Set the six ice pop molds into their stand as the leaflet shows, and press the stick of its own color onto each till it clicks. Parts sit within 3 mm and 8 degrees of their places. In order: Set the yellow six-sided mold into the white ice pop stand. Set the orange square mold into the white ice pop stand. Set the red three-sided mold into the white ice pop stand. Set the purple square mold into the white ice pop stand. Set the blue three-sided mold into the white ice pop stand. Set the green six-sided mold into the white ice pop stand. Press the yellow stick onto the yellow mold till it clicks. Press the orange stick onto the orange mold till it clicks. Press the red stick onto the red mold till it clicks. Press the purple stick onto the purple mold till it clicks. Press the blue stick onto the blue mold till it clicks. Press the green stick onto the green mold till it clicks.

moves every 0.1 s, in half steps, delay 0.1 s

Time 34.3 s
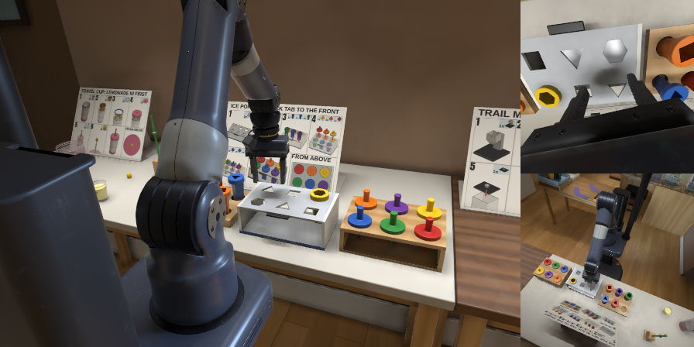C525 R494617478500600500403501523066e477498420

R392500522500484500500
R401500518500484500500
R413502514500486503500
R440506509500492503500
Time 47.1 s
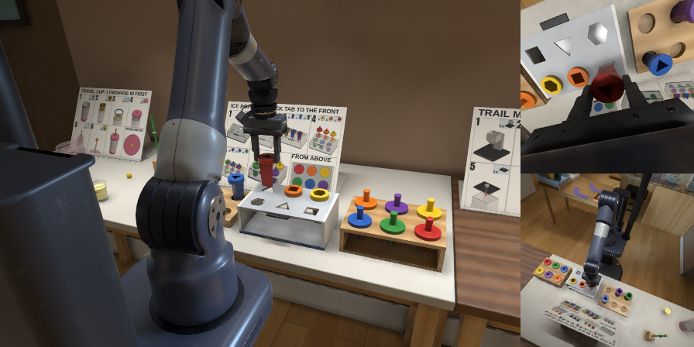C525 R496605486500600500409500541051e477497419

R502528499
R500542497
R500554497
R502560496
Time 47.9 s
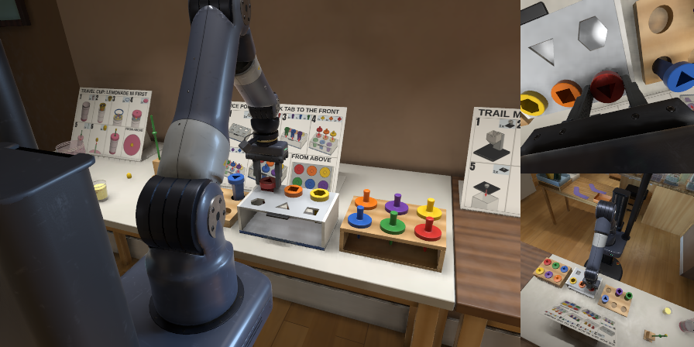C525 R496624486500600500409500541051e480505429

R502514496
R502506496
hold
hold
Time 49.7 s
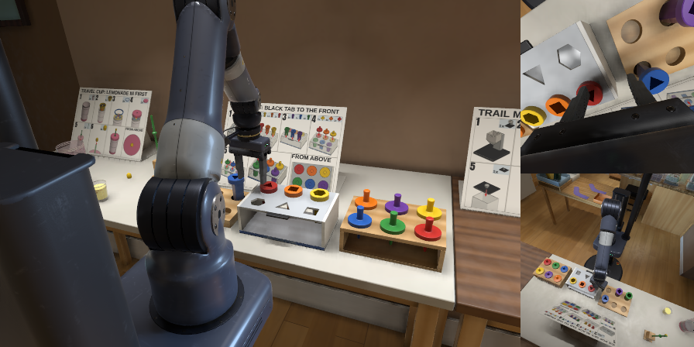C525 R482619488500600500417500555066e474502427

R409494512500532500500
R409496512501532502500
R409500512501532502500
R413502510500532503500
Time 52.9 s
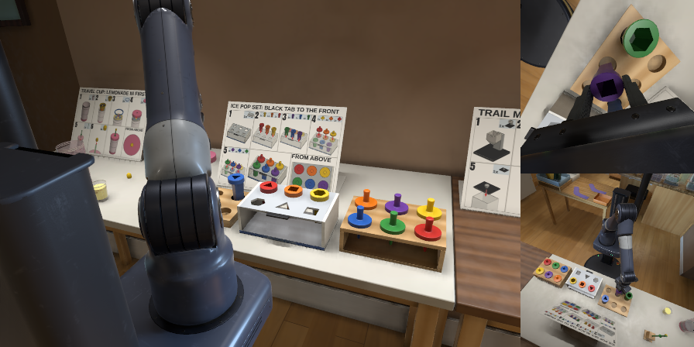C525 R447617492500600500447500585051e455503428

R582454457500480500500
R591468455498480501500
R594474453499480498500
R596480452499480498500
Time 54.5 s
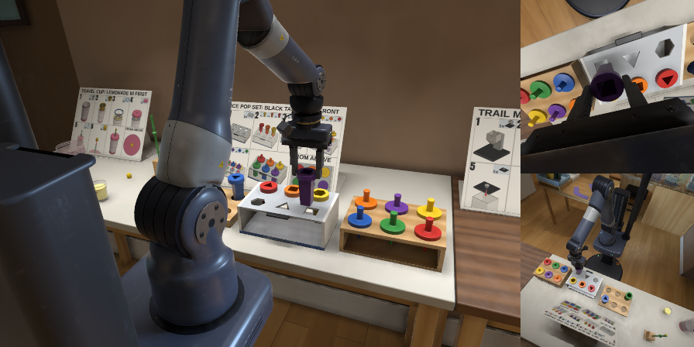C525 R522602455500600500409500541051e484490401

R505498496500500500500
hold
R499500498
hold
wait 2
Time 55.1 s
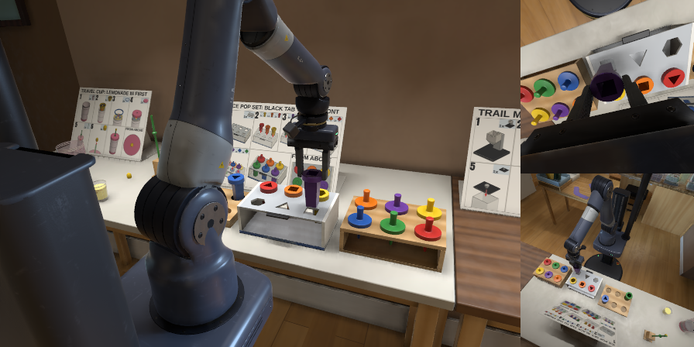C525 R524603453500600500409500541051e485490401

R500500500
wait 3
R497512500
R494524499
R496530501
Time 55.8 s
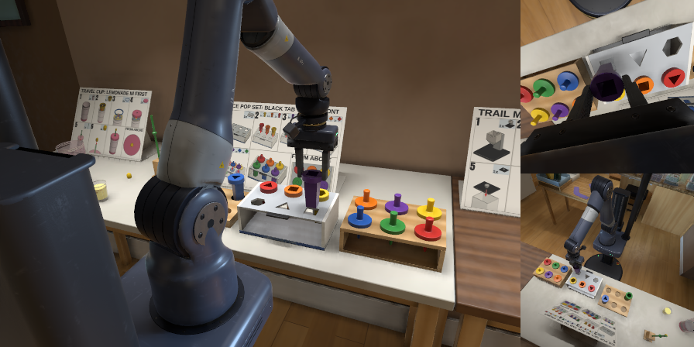C525 R524604454500600500409500541051e486491402

R499532498
R498542497
R496552495
R498558497
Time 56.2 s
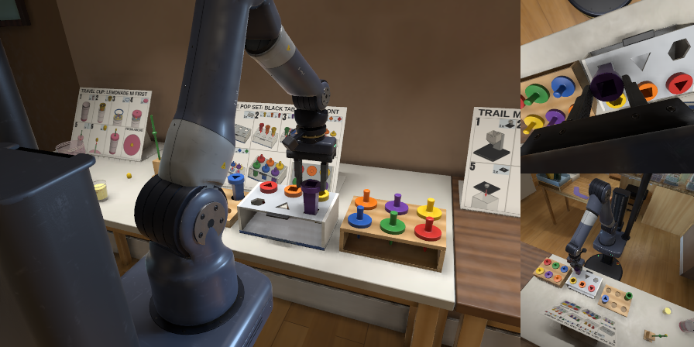C525 R523612454500600500409500541051e488493406

R500558497
R499548498
R499536498
R499524498
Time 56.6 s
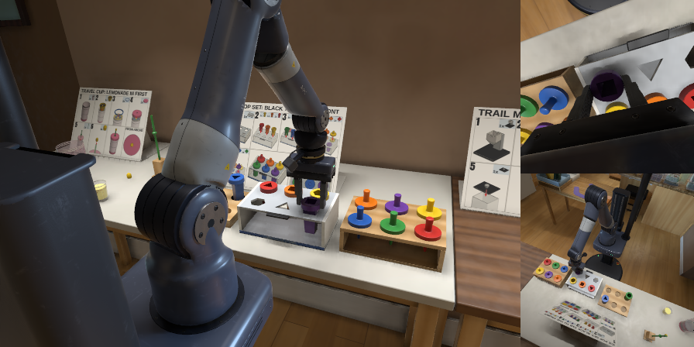C525 R523624454500600501409500541051e493498412

R499514498
hold
hold
R499506498500502500515
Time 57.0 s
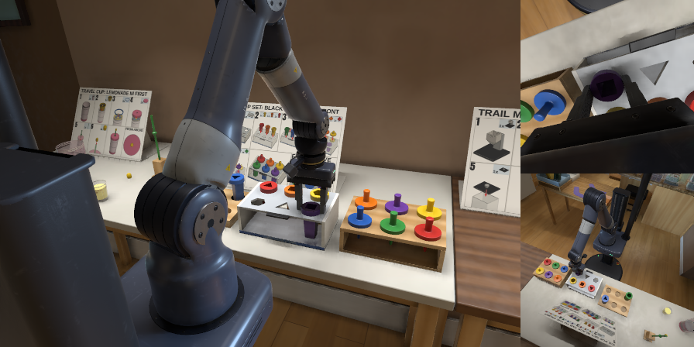C525 R523627454500600500409500541051e494499414

hold
hold
hold
R498488501500500500500
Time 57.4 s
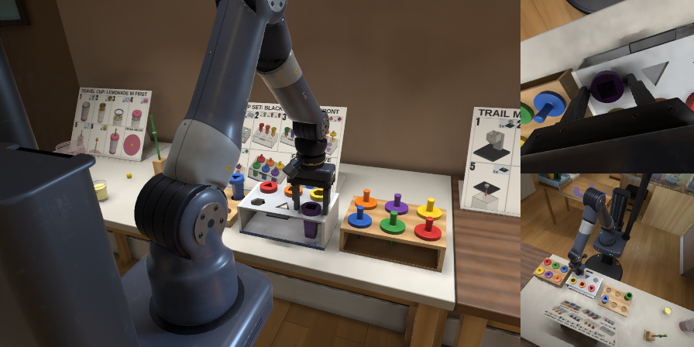C525 R523627453500600500409500542065e494499414

R498462504
R483452520500508500500
R453468547500522500500
R429488569500530500500
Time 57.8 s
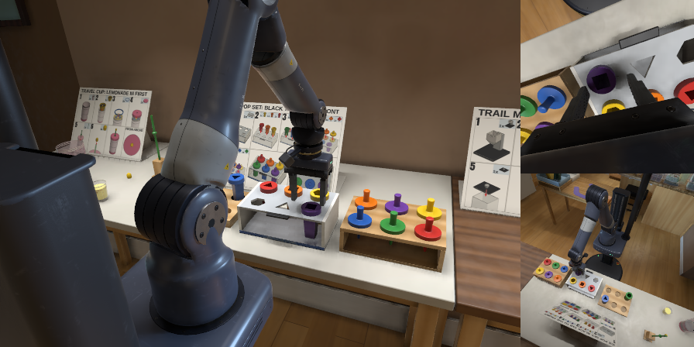C525 R520620457500600500411500546066e491497412

R423498574500534500500
R421498575500536500500
R421498575501534502500
R421498575501534502500
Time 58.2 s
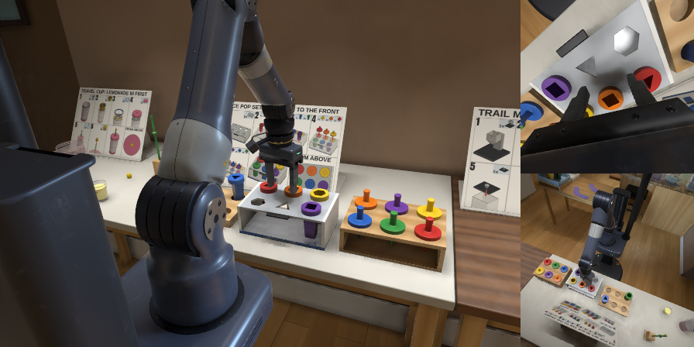C525 R503620473500600500426501567066e483498419

R422494577501534502500
R422494580501534502500
R421496578500536500500
R426498572502536499500
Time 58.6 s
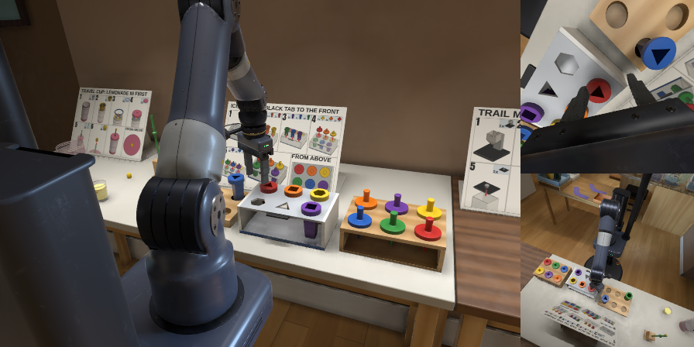C525 R486619491500600500445500584066e475503428

R433500564503534500500
R448500551501526502500
R465500533
R480498517
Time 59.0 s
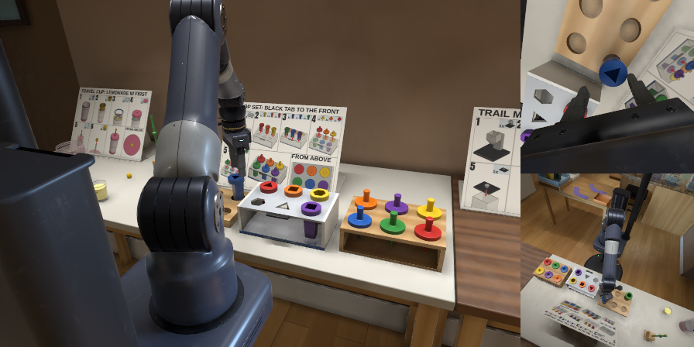C525 R473619504500600500464500593066e469509436

hold
R499498498
hold
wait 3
R502496496
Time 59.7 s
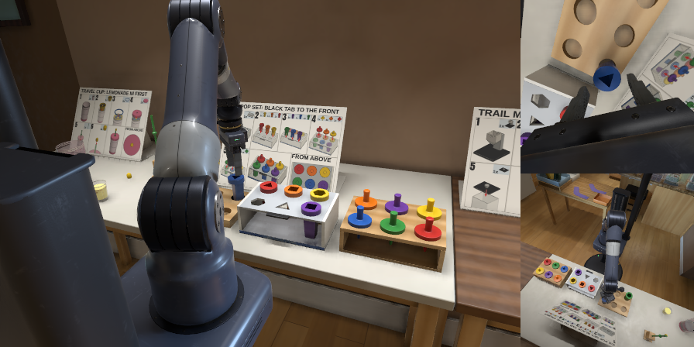C525 R471619505500600500464500593066e467510437

hold
hold
R502498499500502500500
hold
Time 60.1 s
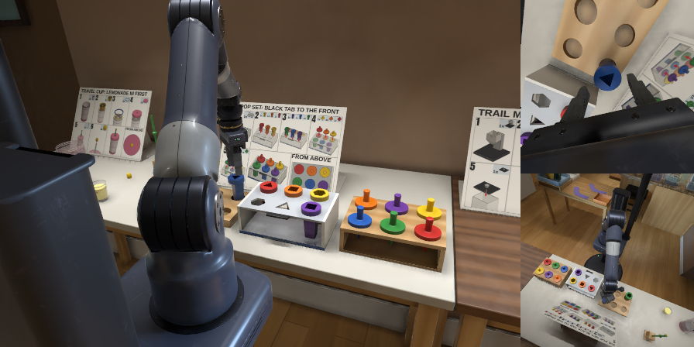C525 R472619505500600500464500593066e467510437

R500502497
R500520497
R499538498
R499540498
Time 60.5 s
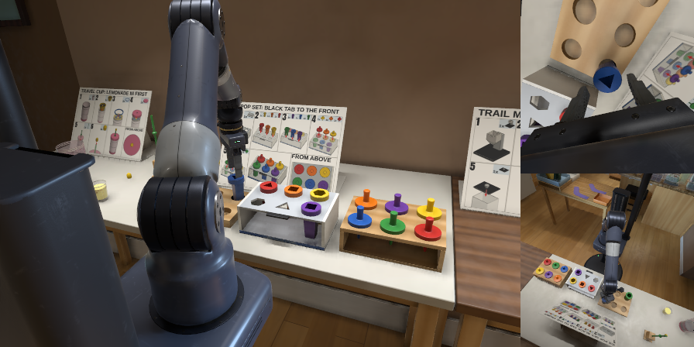C525 R472622505500600500465500594066e467511437

R500530497
R502514499
hold
R500498497
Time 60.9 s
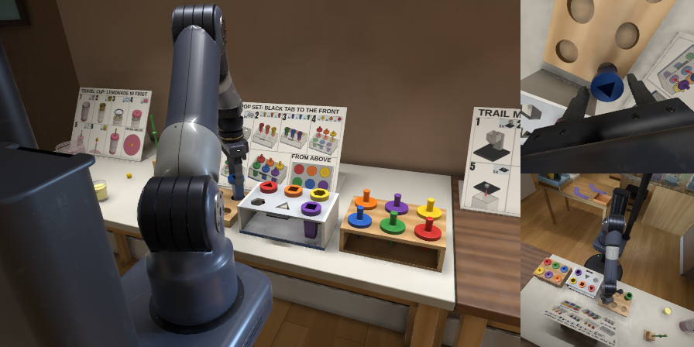C525 R471627505500600500465500594066e468514440

R500498497500500500473
hold
hold
hold
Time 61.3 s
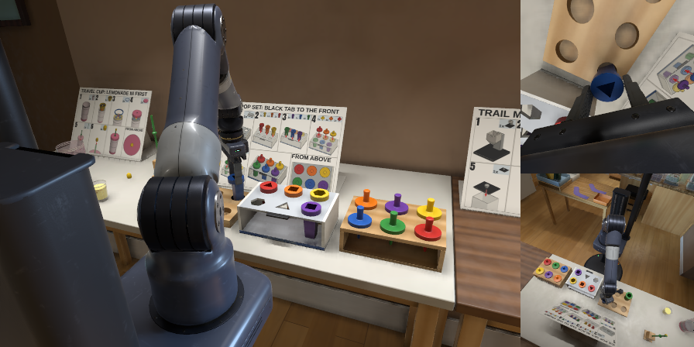C525 R471627505500600500465500594051e467514440

hold
hold
R502474496
R504444492503498500500
R511420485503484500500
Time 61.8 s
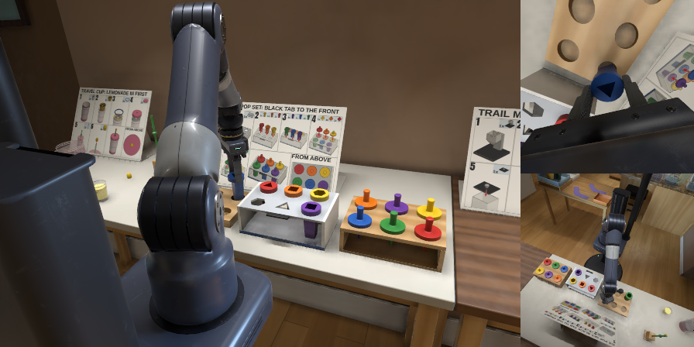C525 R472624505500600500465500594051e467513440

R518412474500472500500
R534416455497466500500
R547430438497466500500
R557450429500466500500
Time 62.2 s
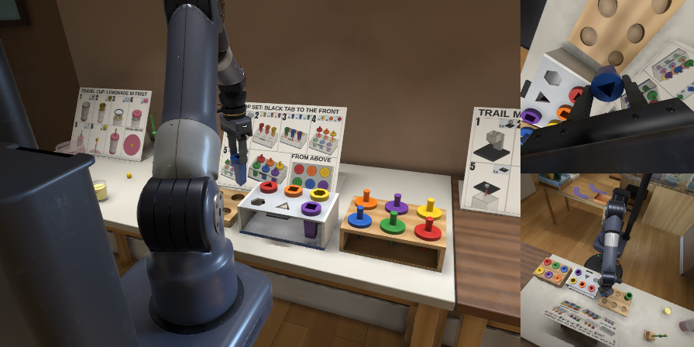C525 R477606498500600500447500584051e469503429

R562468425500466500500
R564482421500466500500
R564490418499464498500
R562498419499466498500
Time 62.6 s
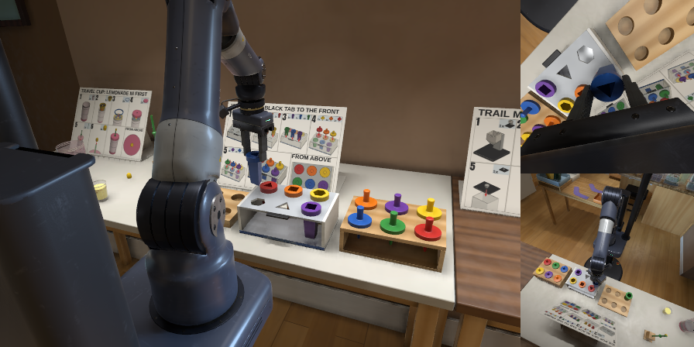C525 R490600482499600501427499568051e473494415

R559504425500466500500
R558506430500466500500
R551506438499468498500
R537508456499480498500
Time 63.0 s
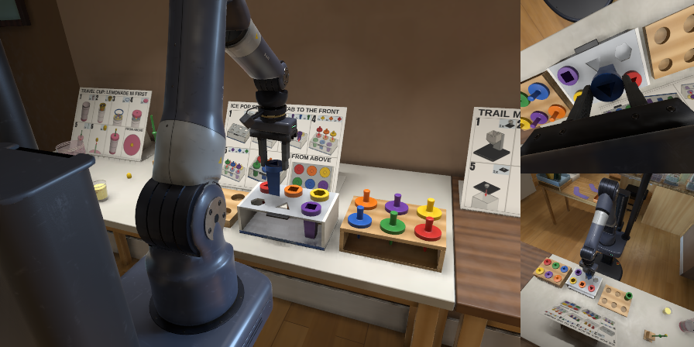C525 R503601466499600501412499547051e477490405

R521508472
R509504486
hold
hold
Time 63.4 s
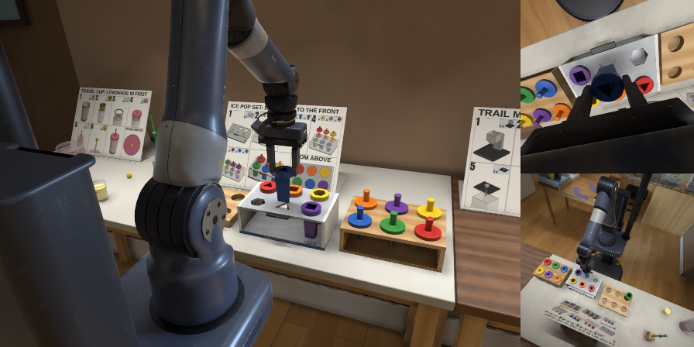C525 R507603461500600500409500542051e478489403

hold
hold
R500500500
hold
R500500500
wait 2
R497512500
R494524499
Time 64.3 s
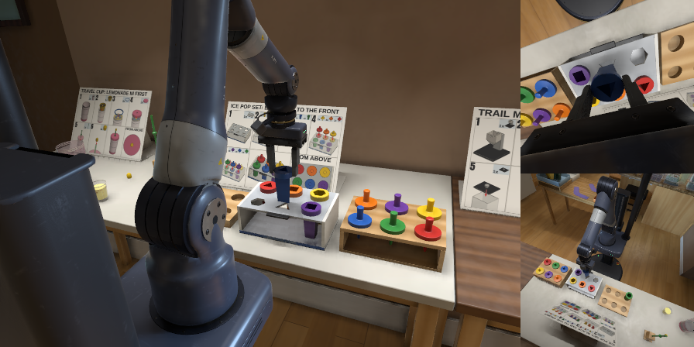C525 R507603461500600500409500542051e478489403

R494528499
R497530500
R500542497
R503554498
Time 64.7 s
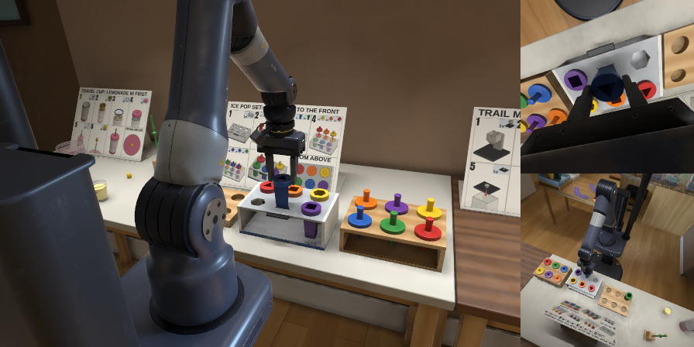C525 R506610461500600500409500542051e480491406

R503558498
R502554499
R500546500
R500534500
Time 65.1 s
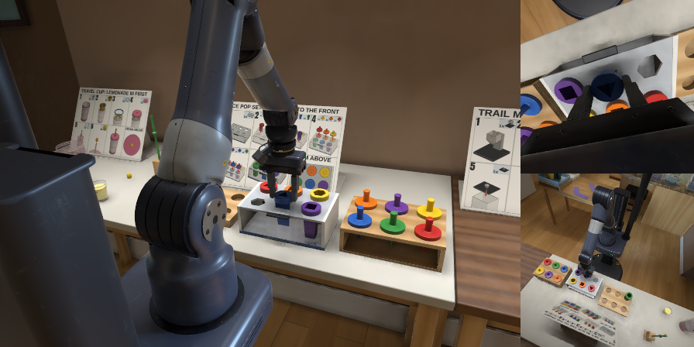C525 R506622461500600500409500542051e484496414

R500522500
R499512498
R499506498
hold
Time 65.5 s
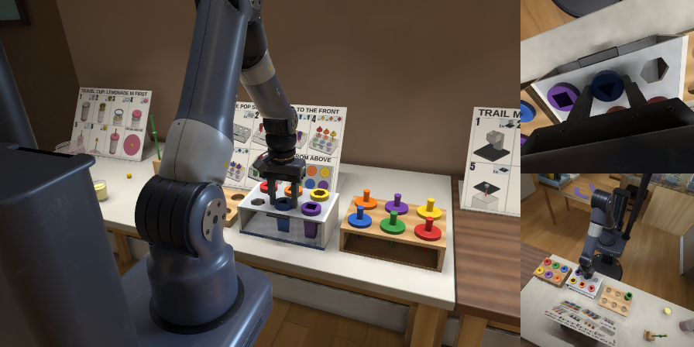C525 R506626461500600500409500542051e485498418

hold
R499502498500500500515
hold
hold
hold
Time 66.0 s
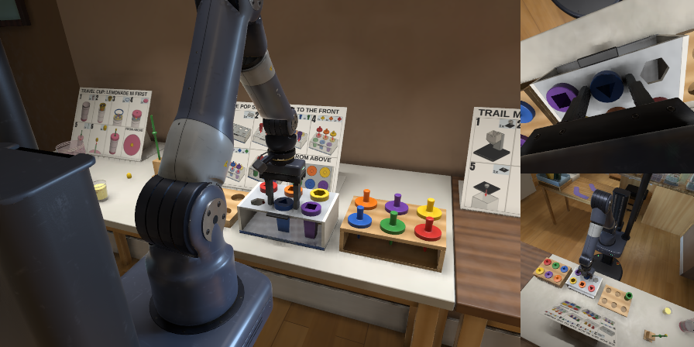C525 R506627461500600500409500542066e485498418

R500486500
R498460504
R473454515500498500500
R432470533500496500500
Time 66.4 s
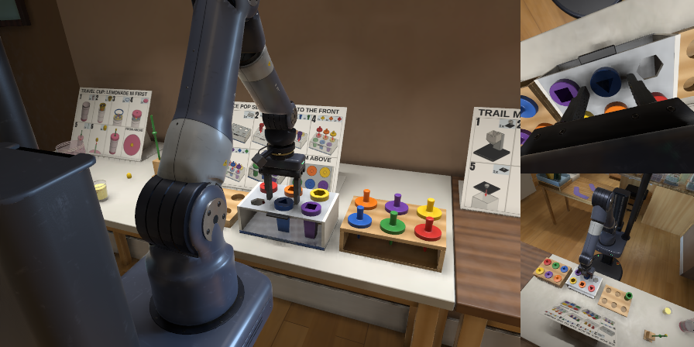C525 R505622462500600500409500542066e484497416

R403488544500494500500
R397492549500492500500
R398494547501492502500
R397496549501494502500
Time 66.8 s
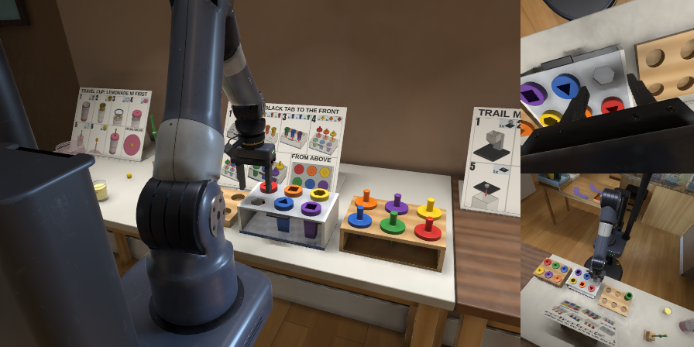C525 R485619472501600500407501537066e474496417

R395498550501494502500
R396500551500494500500
R400500549501494502500
R401500548500492503500
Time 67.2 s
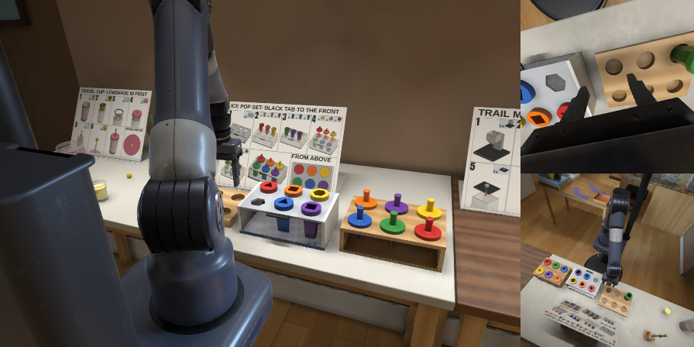C525 R462618483501600500406501533066e464499423

R403500547500492503500
R400500546501494502500
R403498544501494502500
R412496542500494500500
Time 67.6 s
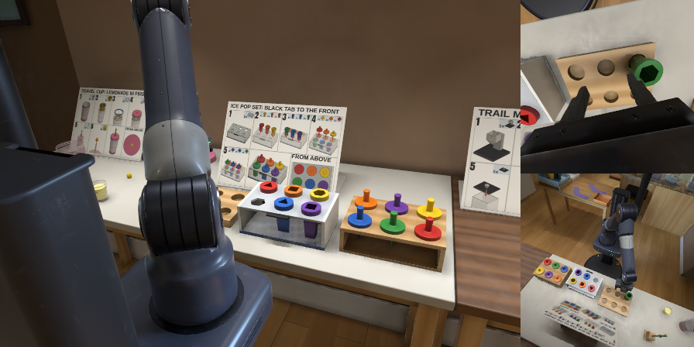C525 R441619494500600500404500528066e454504430

R429494535500494500500
R451494524
R474496512
R491498504
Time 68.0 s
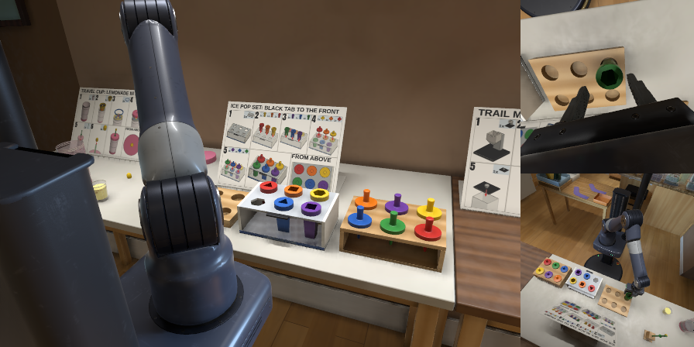C525 R427618500500600500403500525066e446510434

hold
hold
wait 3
R502498496
hold
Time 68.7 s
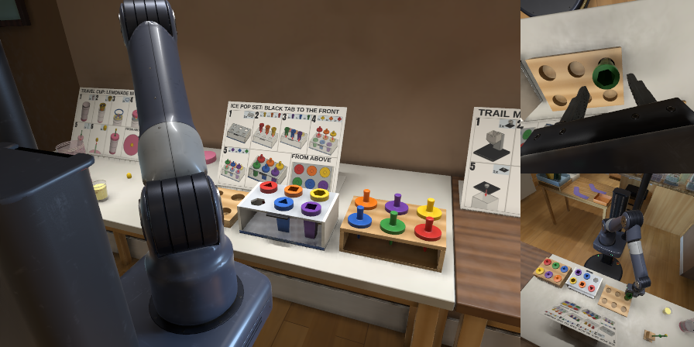C525 R426618501500600500403500525066e445510434

hold
hold
R502522499
R504546499
R506548498
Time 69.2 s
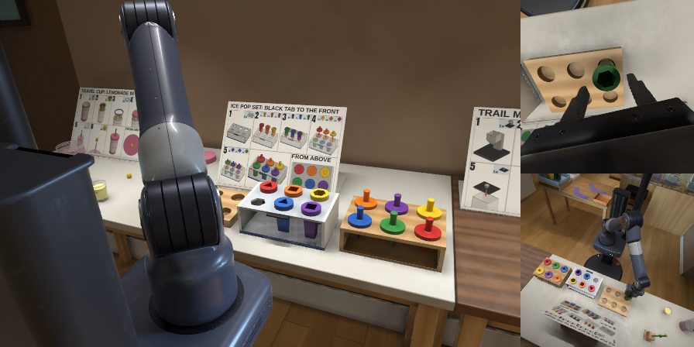C525 R426621501500600500403500525066e445511435

R503532498
R502516496
hold
hold
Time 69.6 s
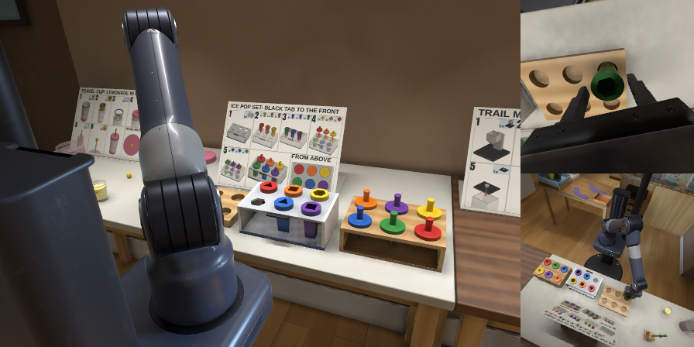C525 R427628501500600500403500525066e445514438

R502498499501500502473
hold
hold
hold
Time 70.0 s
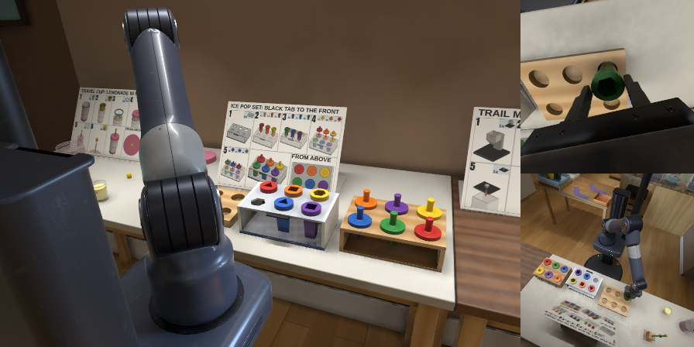C525 R427627501499600500403499525052e445514438

hold
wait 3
R502472499
R506446495
R521426487500502500500
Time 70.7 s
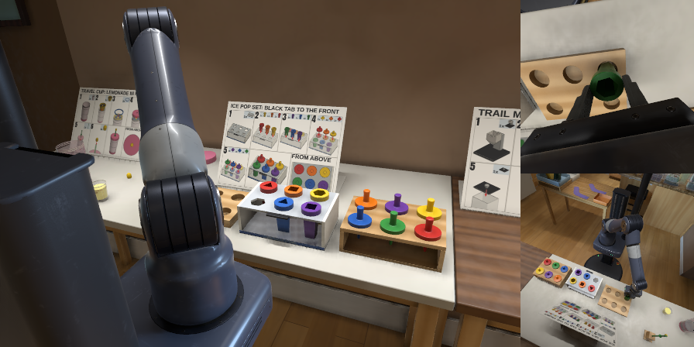C525 R427626501499600500403499525051e445513437

R538420477499506498500
R554428468500506500500
R566444461500506500500
R576460459500506500500
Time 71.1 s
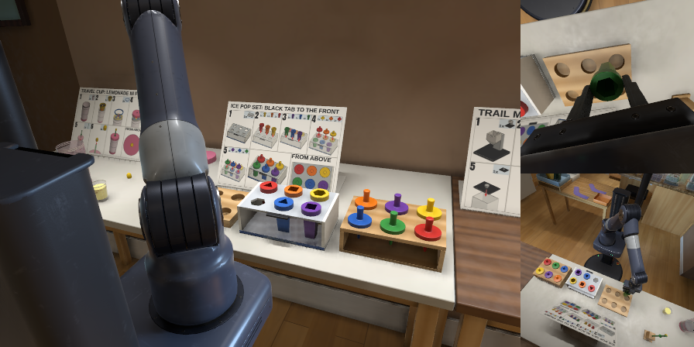C525 R434610497499600501404499528051e450504428

R586472459499508498500
R592482457499508498500
R594488453499506498500
R592490450500506500500
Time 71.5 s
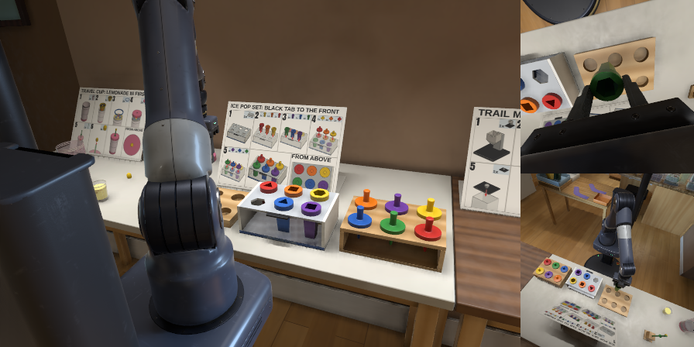C525 R452604488500600500406500533051e459496419

R589492449500506500500
R590496454500506500500
R591500458499508498500
R580500461499508498500
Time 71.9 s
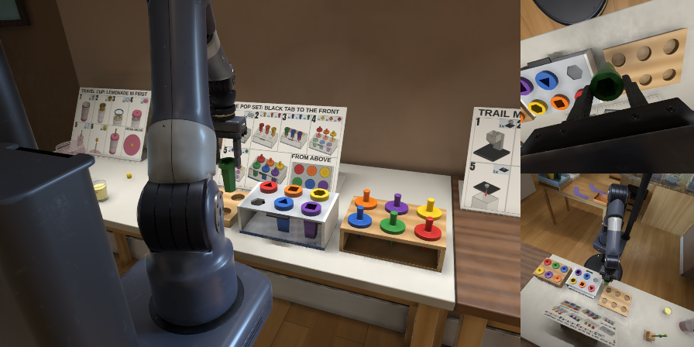C525 R472602478499600501407499537051e467492411

R568500465499506498500
R551500472
R536500481
R517500490
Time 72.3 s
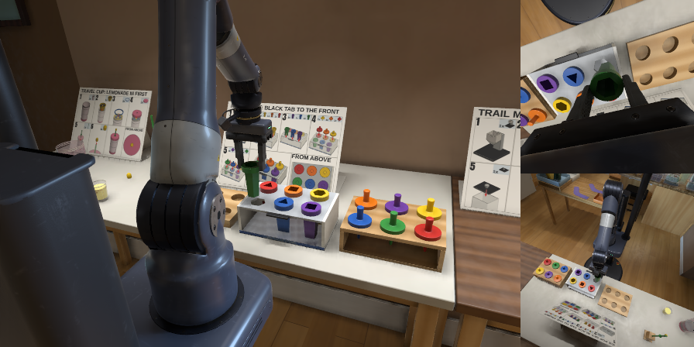C525 R487603471500600500409500541051e472490407

R506498495
hold
hold
hold
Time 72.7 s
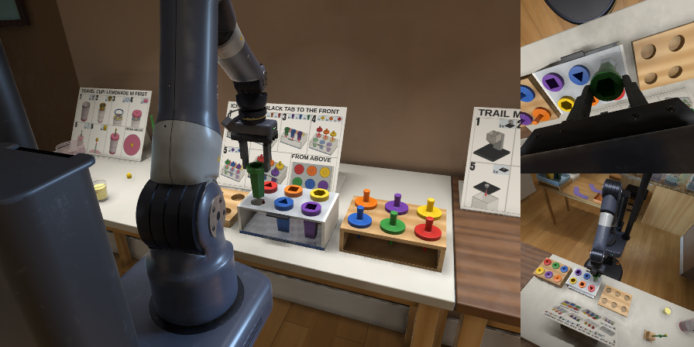C525 R489603469500600500409500541051e473490406

hold
R499500498
hold
R500500500
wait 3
R500512497
R499524496501502502500
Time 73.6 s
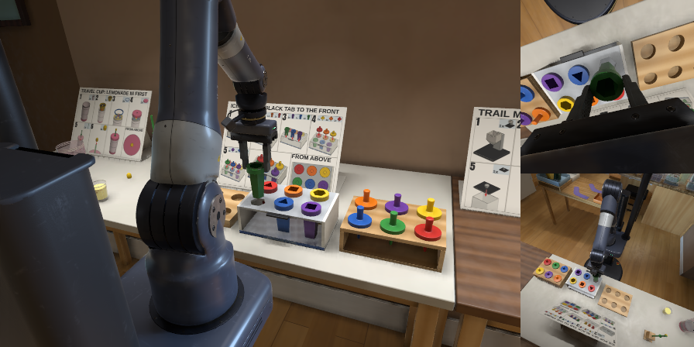C525 R489603470500600500409500541051e473490407

R499530496
R499532496
R500544497
R499554498
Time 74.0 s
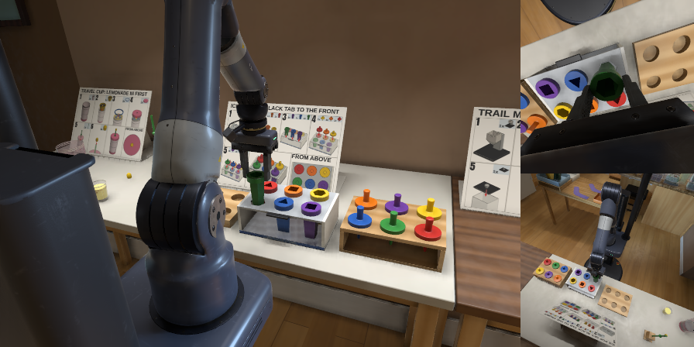C525 R489610469499600500409499542051e474492410

R499558498
R499556496
R500546497502500499500
R500532497
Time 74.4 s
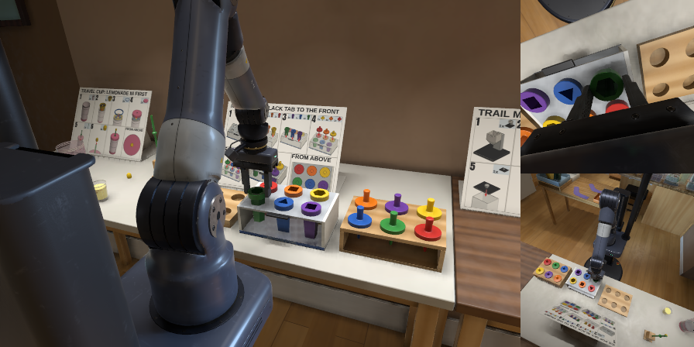C525 R489623469500600501409499542051e476496418

R500520497
R500514497
hold
hold
